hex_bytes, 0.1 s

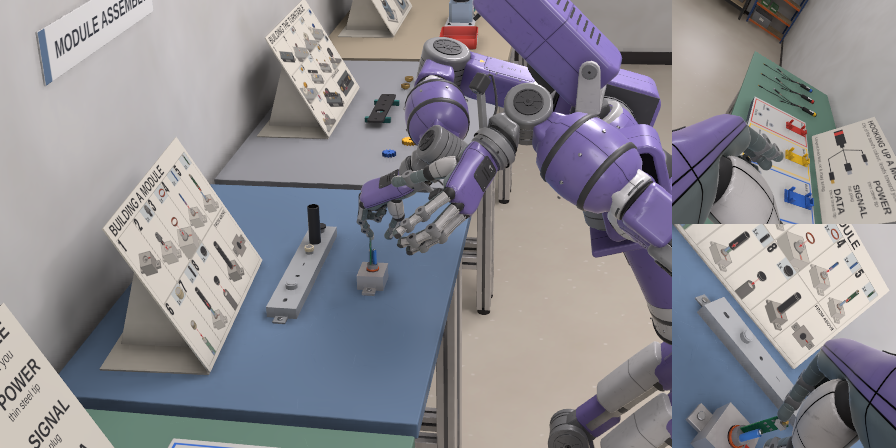R 40 877 1888, -4 95 32, -99 -8 12, 9, tips 15 30 125, 15 64 125, 6 44 74, -10 40 66. L 62 616 1406, -89 43 13, 2 -26 96, 96, tips 15 12 123, 21 -106 124, 4 -106 125, -13 -107 122. Base. Camera 988, -2 41 91, 100 5 0

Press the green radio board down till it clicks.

7E680D793800800800E77800800800800800800800800800800800800800800800800800800000800800800800800800800800800800800800800800800
